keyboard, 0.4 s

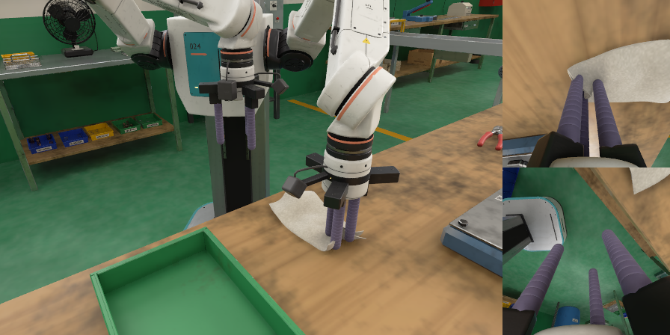R -32 278 677, 0 100 0, 56 0 -83, 70. L 136 363 441, 0 100 0, -54 0 84, 20. Camera 1198, -1 46 89, 100 3 0

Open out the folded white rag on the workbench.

L> d4 s5 z32
